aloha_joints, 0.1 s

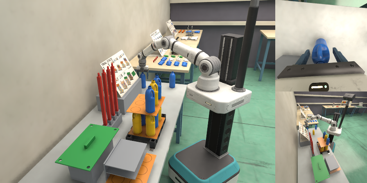R joints 83 70 53 0 57 -132, 149 -713 106, 0 1 -100, -75 66 0, 80. Torso joints 549. Base. Camera 1151 886 868, -45 -78 -43, -85 52 -5
[1.447, 1.221, 0.930, 0.002, 0.996, -2.301, 0.73, 0.549, 0.000, 0.000, 0.000]

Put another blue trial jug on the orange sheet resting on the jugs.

[1.447, 1.225, 0.928, 0.002, 0.993, -2.298, 0.73, 0.549, 0.000, 0.000, 0.000]
